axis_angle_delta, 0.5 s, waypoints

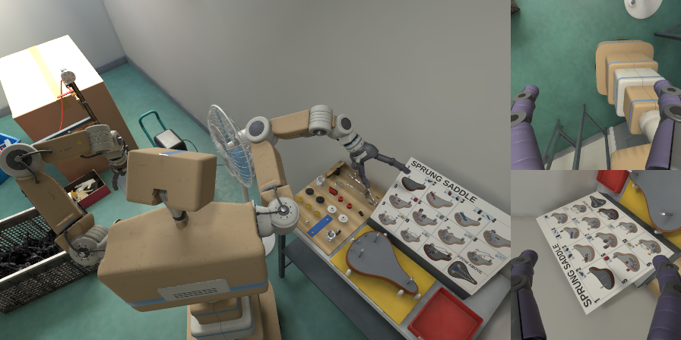R 133 -644 377, -50 -60 -62, 30 56 -78, 126, tips 0 -75 146, 0 74 147. L 331 239 287, 0 0 -100, 0 -100 0, 126, tips 0 75 146, 0 -74 147. Base. Camera -432 -192 1203, 63 -3 -77, -13 -99 -7

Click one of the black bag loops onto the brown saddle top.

right position: 5.1 10.9 -11.5; rotation: 0.68 -0.72 -0.16 35.5; thumb: 0.0 0.0 0.0; index: 0.0 0.0 0.0
left position: 0.0 0.0 0.0; rotation: -0.50 -0.86 0.00 0.1
base: 0.0 0.0 0.0
